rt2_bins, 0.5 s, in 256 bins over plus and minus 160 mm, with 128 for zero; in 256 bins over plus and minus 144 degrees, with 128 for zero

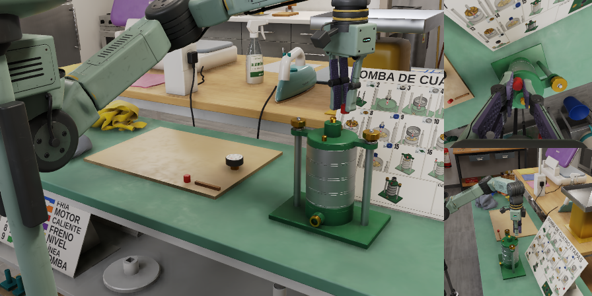R 647 -393 244, 0 0 -100, -39 -92 0, 15. Base. Camera -210 -719 495, 75 55 -36, 58 -81 -4

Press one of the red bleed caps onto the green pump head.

0 125 129 122 128 128 128 239 128 128 128
